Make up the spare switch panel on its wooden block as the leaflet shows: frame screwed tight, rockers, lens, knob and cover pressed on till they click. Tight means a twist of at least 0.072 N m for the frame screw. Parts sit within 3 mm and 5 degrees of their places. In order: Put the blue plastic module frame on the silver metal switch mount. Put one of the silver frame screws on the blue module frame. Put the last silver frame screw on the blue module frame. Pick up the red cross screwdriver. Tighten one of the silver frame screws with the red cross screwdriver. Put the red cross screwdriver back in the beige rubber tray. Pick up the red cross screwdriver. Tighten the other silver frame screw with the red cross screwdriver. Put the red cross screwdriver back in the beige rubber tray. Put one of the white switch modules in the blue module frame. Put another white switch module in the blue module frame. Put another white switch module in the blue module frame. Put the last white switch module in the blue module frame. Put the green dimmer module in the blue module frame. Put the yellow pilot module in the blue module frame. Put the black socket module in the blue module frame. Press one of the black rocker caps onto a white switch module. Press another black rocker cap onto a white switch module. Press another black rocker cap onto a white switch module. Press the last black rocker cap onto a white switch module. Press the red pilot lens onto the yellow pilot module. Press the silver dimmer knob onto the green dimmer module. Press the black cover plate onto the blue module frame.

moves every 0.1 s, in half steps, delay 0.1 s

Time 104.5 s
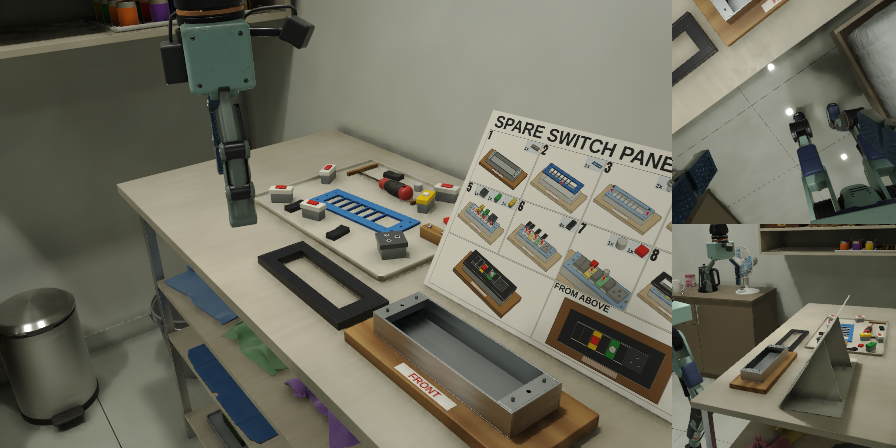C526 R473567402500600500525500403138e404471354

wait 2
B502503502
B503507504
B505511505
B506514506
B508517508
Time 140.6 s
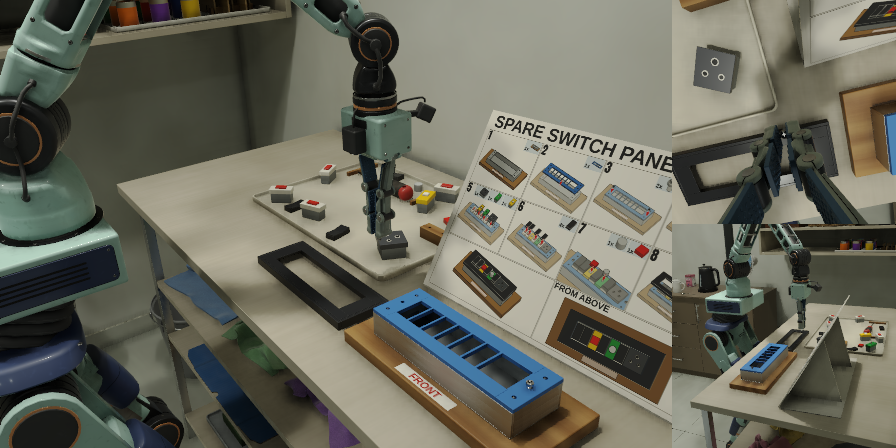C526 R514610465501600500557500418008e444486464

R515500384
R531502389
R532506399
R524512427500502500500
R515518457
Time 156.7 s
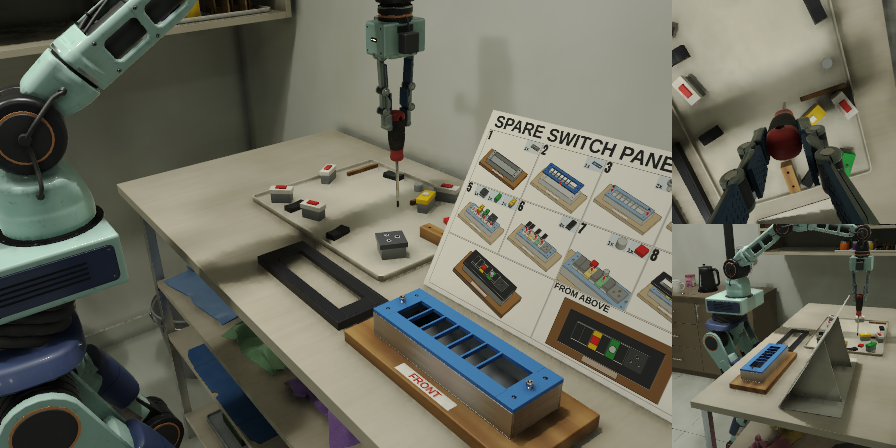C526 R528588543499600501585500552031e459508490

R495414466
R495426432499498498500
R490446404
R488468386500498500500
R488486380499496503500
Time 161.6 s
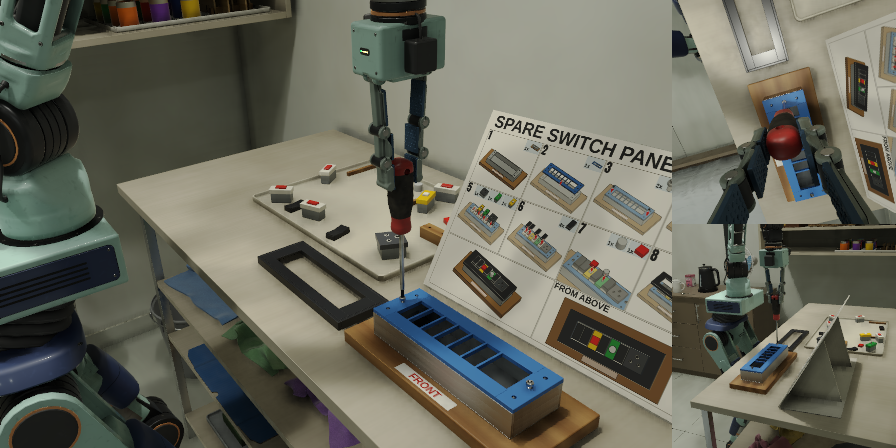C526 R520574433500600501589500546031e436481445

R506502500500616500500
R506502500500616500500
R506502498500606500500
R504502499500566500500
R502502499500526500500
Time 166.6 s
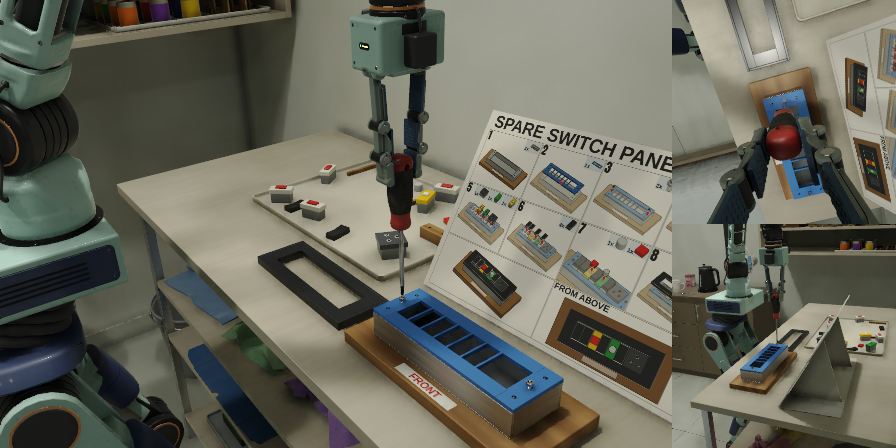C526 R520573433500600500582500558031e435481445

hold
hold
R500502500
R502506499
R502510499
R500512500
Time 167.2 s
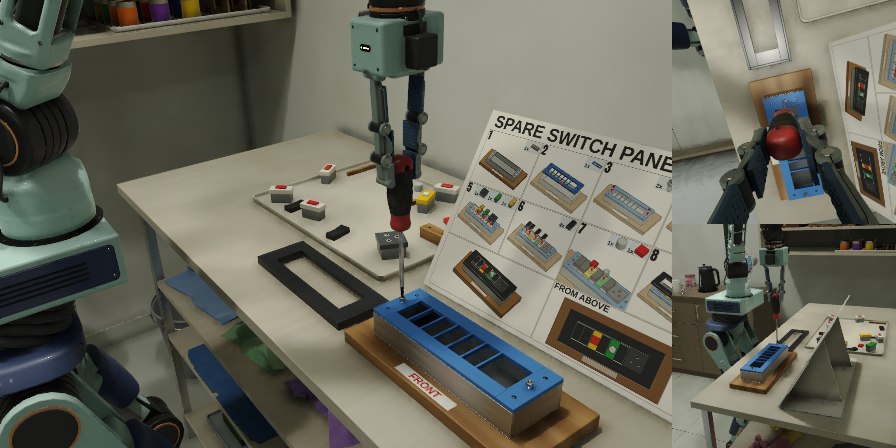C526 R520573433500600500580500559031e435481445

R498508501499500498500
hold
hold
hold
R504506501500548500500
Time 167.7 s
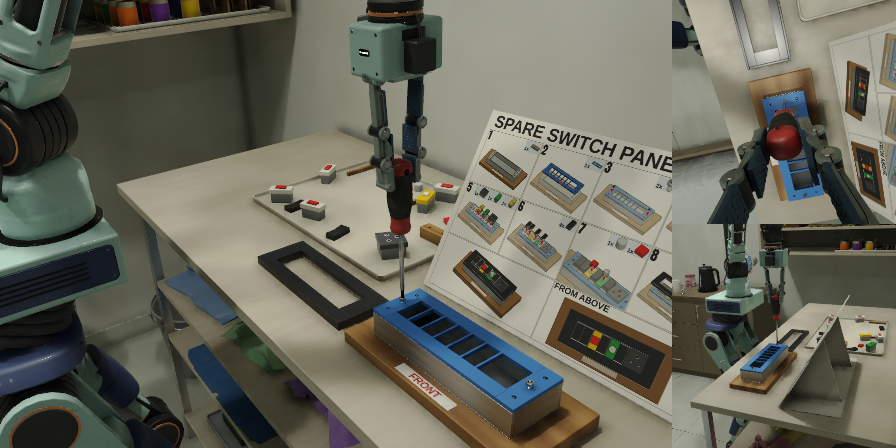C526 R520574433500600500580500559031e435481445

R507506502500596500500
R507506502500614500500
R506506500500618500500
R506506498500620500500
R506506498500618500500
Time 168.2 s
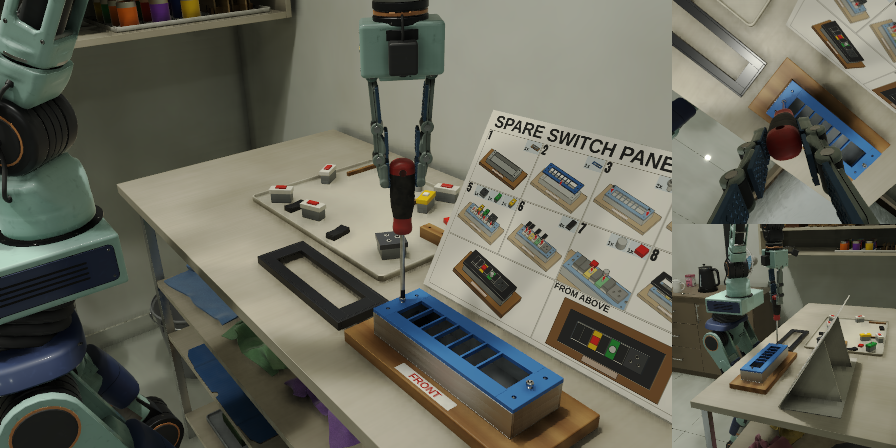C526 R521574433500600500599500485031e437482448

R506506498500616500500
R503506497502618499500
R503506495502618499500
R501506496502618499500
R501508497500616500500
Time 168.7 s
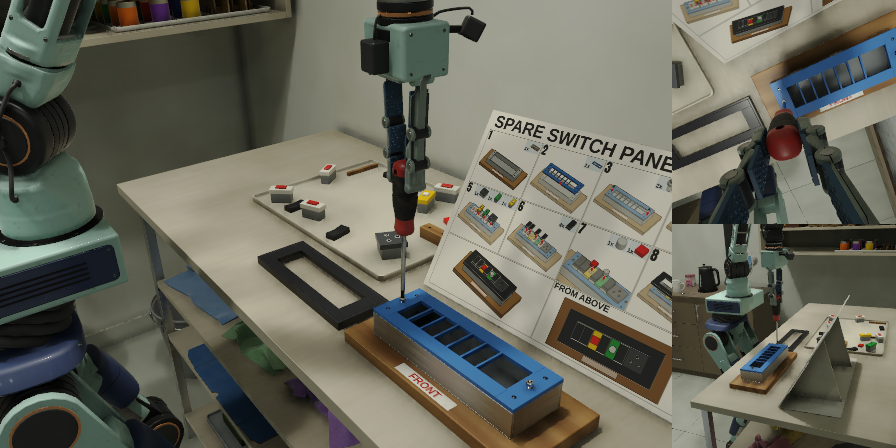C526 R522574432500600500532500405031e439482452

R499508498500616500500
R499508496500616500500
R497508497502618499500
R497508499500620500500
R496508501500618500500
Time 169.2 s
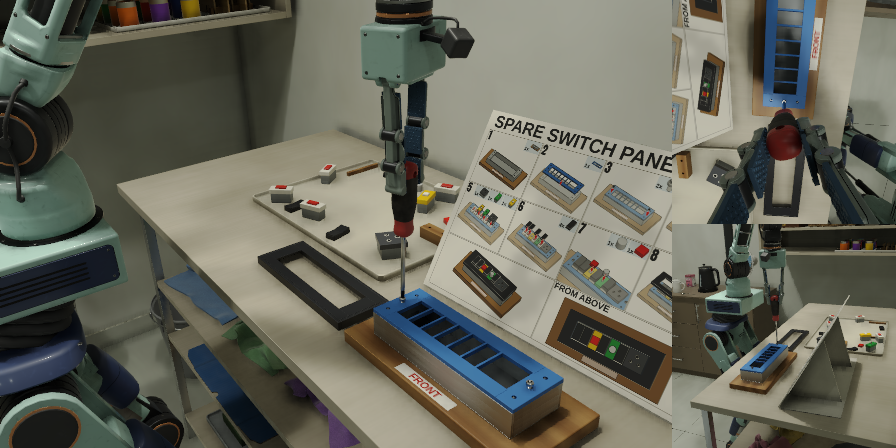C526 R521574430500600500431500427031e440483457

R496508501500616500500
R494508502502618499500
R495510504500616500500
R496510506500618500500
R498510507500620500500
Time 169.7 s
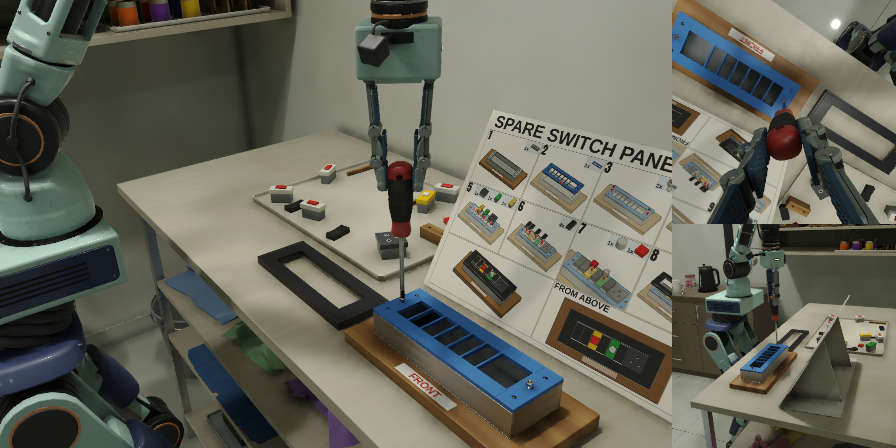C526 R520574430500600500404500527031e441484462

R498508507500610500500
R499502504500568500500
R501494502502518499500
R501492497502456499500
R503492497501408497500
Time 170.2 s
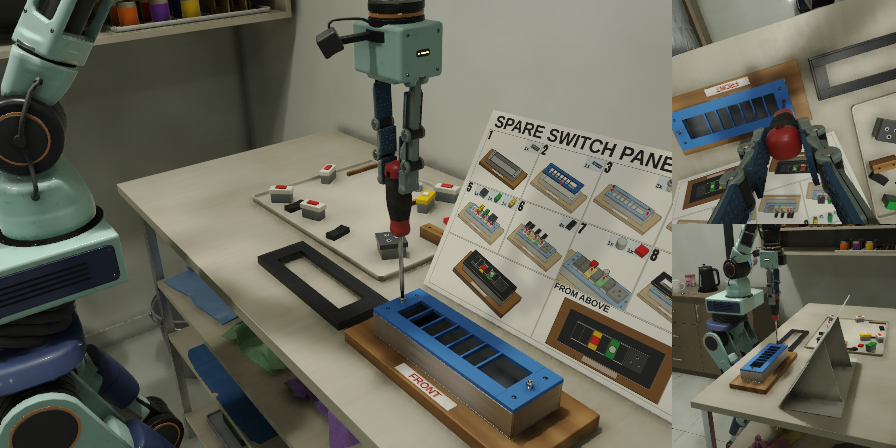C526 R519574431500600500446500584031e441484467

R503498495499388498500
R505500496499386498500
R506498498500384500500
R506498500500384500500
R506498500500384500500
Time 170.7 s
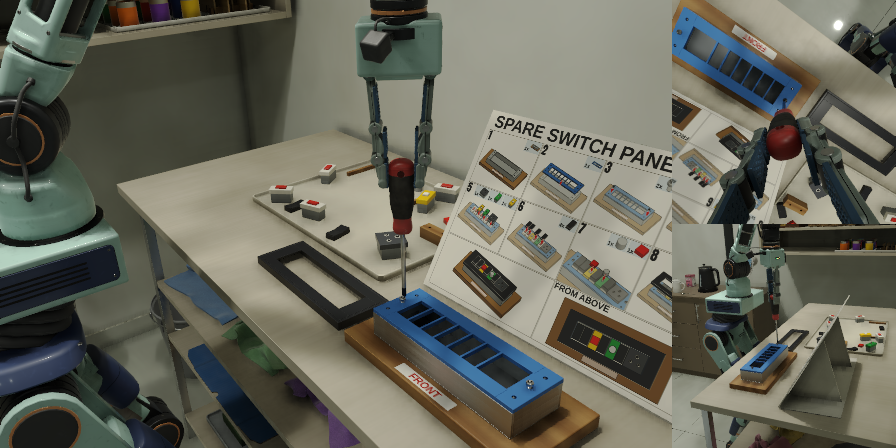C526 R520573431500600500400500502031e440483461

R505500503500384500500
R505500503499384498500
R503498503499384498500
R502498506500384500500
R502500506500384500500
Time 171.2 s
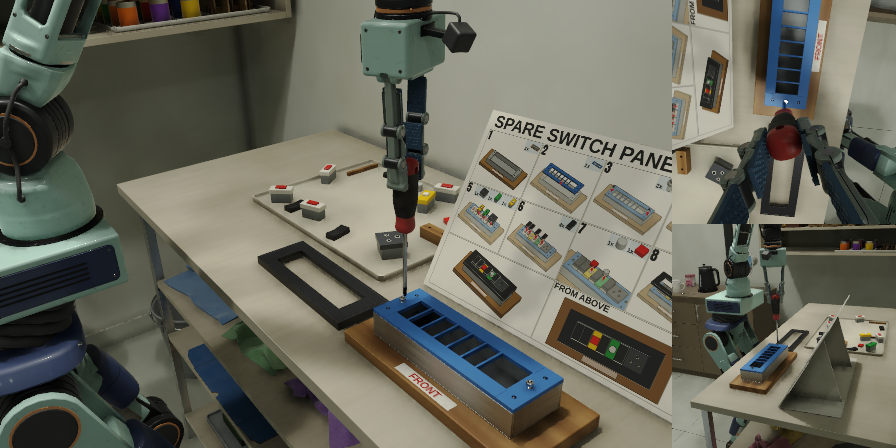C526 R522573431500600500452500412031e439482456

R501500504500384500500
R499498504500384500500
R499498504500384500500
R497500505499384498500
R496500506499384498500
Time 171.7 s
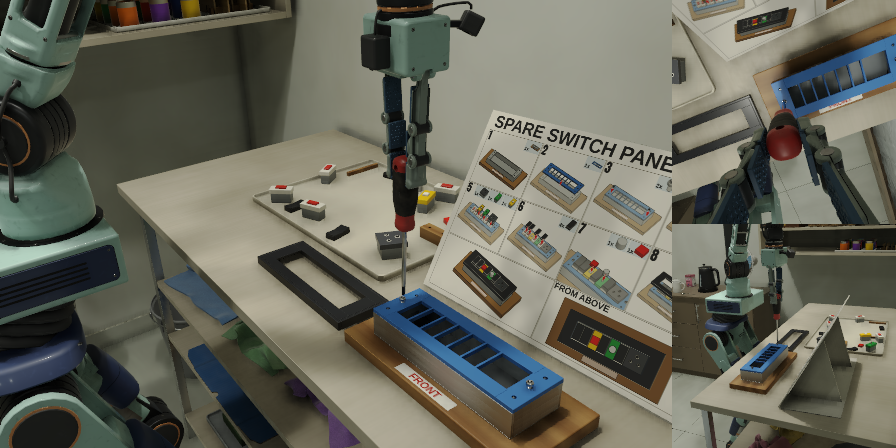C526 R522573433500600500556500417031e438482451

R495498504500384500500
R494500502500384500500
R496500499500384500500
R494500500500384500500
R496500499500390500500
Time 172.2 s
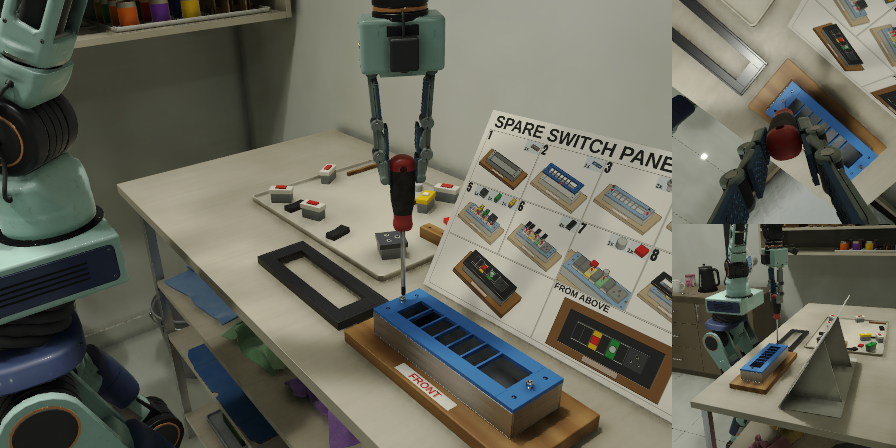C526 R521573433500600500599500511031e436481447

R497500499499432498500
hold
hold
hold
R498500501501500502500
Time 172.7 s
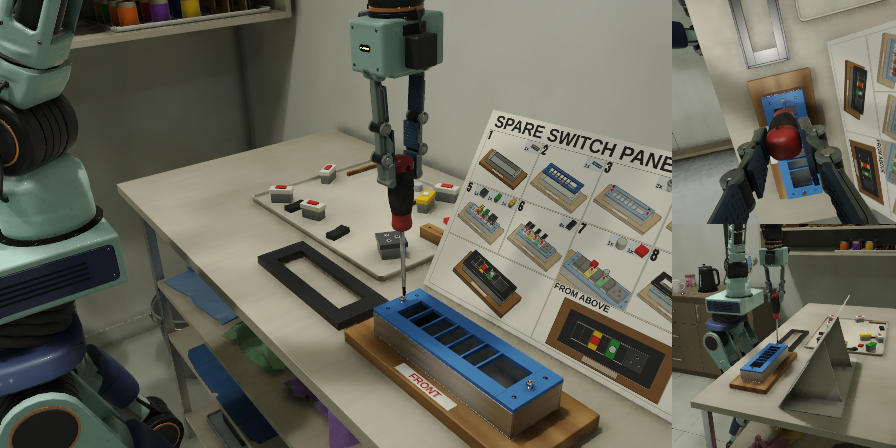C526 R520573433501600500581499559031e435481445

R496500501
hold
R498504501
R500508500498498501500
R500512500
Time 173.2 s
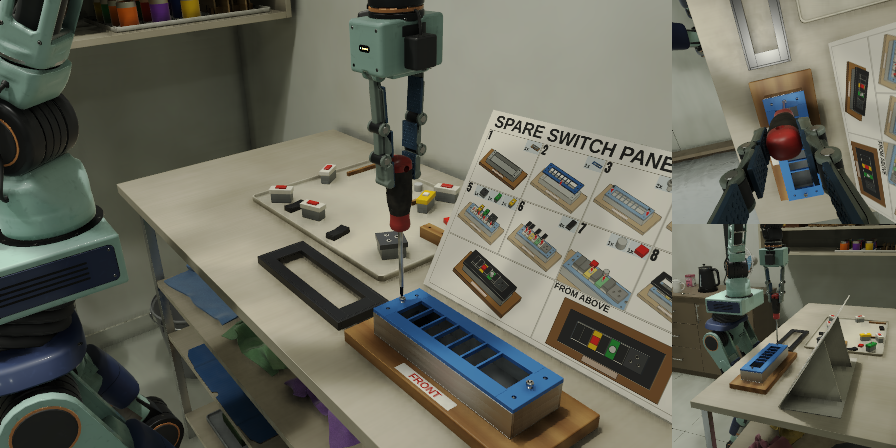C526 R519574433500600501581500559031e435481445

R500508500500500500500
hold
hold
hold
R503504501501548502500
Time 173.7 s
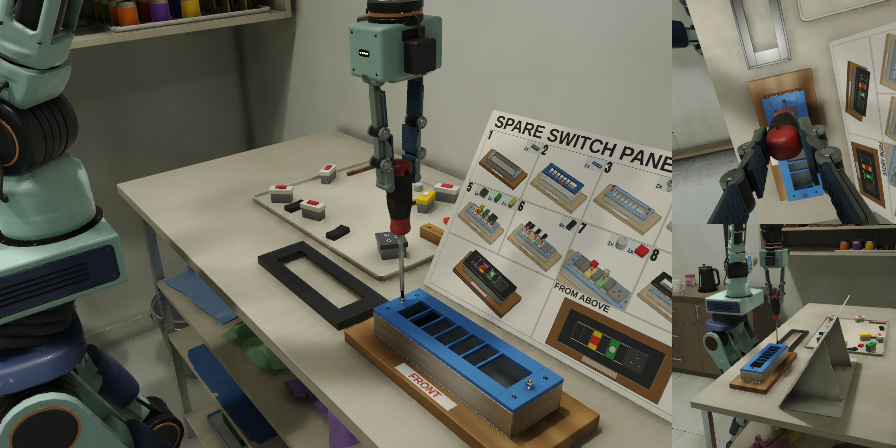C526 R520575433500600500580500560031e435481445

R505506503501598502500
R505506503501614502500
R504506501500618500500
R504506499500618500500
R506506498501616502500
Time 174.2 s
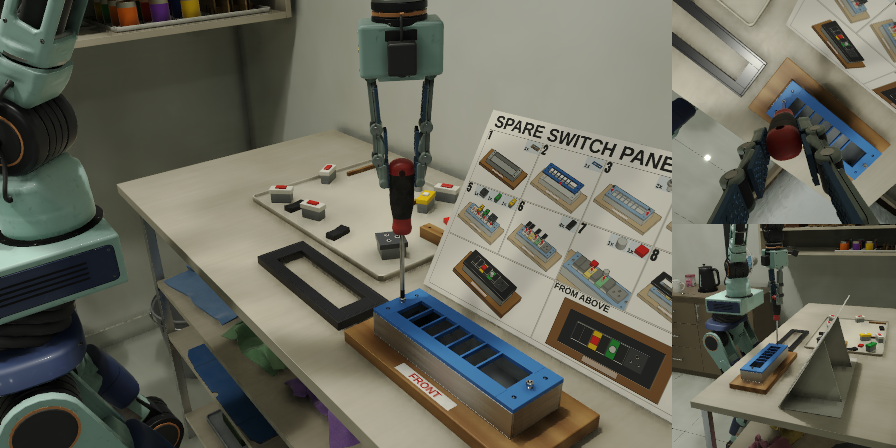C526 R521575433500600500599500485031e437481448

R506506498501618502500
R503506497500618500500
R501506496500618500500
R501506496502618499500
R501506496503618501500
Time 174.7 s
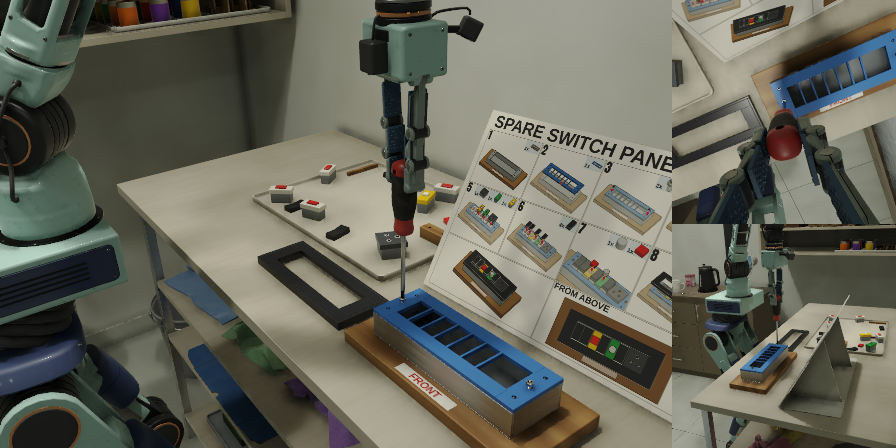C526 R522574432500600499533499406031e439482453

R499508496500618500500
R497508497500618500500
R497508497500618500500
R496508499501616502500
R496508499501616502500
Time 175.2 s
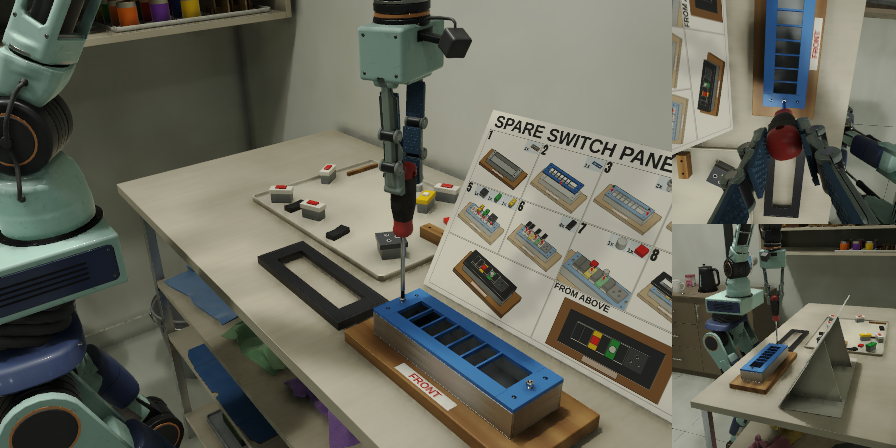C526 R521574431500600500431500427031e440483457

R494508502500618500500
R494508502501618502500
R495508504501618502500
R495510504501618502500
R496510506501618502500
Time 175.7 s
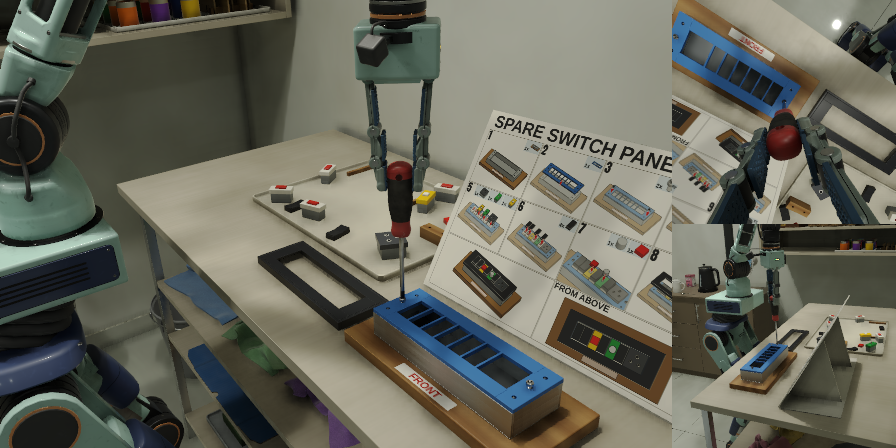C526 R520574431500600500404500527031e440483463

R496508506501610502500
R497500505501568502500
R499494503501518502500
R500492500501458502500
R501494497502408499500
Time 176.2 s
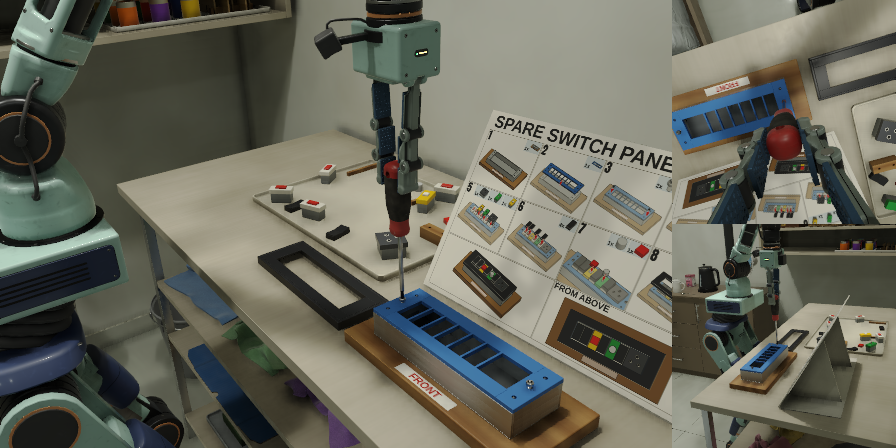C526 R519574431500600499446501584031e441484468

R504498494502388499500
R504498494500384500500
R508500498499384498500
R506498500501384497500
R504498501502386499500
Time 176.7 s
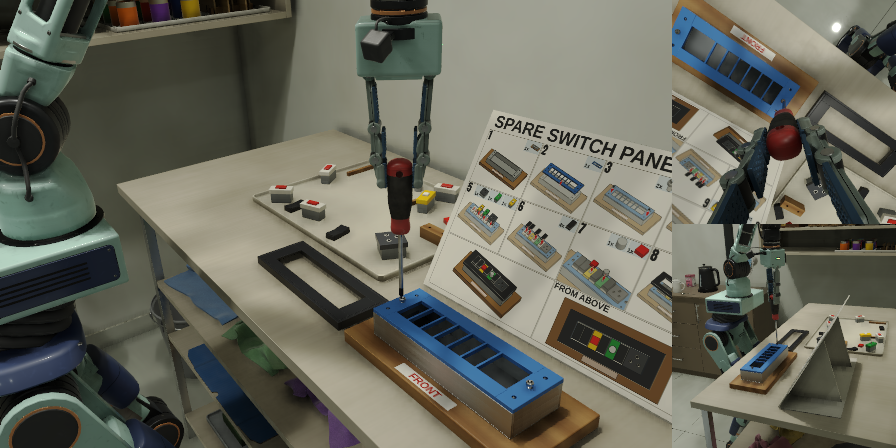C526 R520573431500600500400500501031e440483461

R505498503500384500500
R505500503500384500500
R505500503499384498500
R503500503499384498500
R502498506500384500500
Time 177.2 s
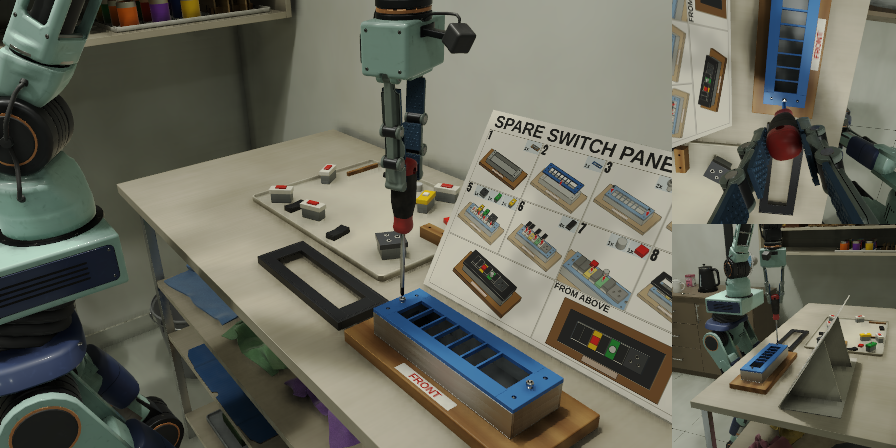C526 R521573431500600500453500412031e439482456

R500498506500382500500
R500500506500386500500
R497500505500384500500
R497498505500384500500
R497498503500382500500
